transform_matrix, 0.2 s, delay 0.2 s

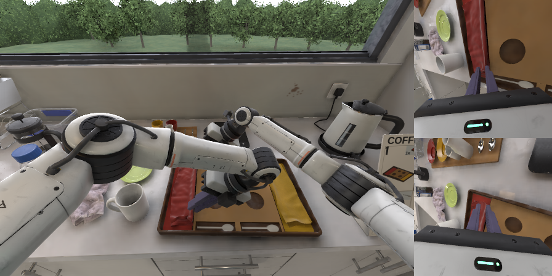R 605 6 57, 8 61 -79, -1 -79 -62, 16. L 410 19 57, 9 61 -79, -1 -79 -61, 14. Base. Head -3 39. Camera 156 -5 528, 78 -4 -63, -5 -100 0
right matrix: 0.996 -0.012 0.083 0.605 -0.060 -0.788 0.613 0.006 0.058 -0.616 -0.786 0.057; gripper: 0.016
left matrix: 0.996 -0.013 0.087 0.410 -0.063 -0.790 0.609 0.019 0.061 -0.613 -0.788 0.057; gripper: 0.014
base: 0.000 0.000 0.000
head: -0.053 0.680

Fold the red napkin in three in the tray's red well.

right matrix: 0.996 -0.032 0.084 0.605 -0.065 -0.900 0.430 0.007 0.061 -0.434 -0.899 0.089
left matrix: 0.994 -0.019 0.108 0.411 -0.063 -0.901 0.429 0.021 0.089 -0.433 -0.897 0.090
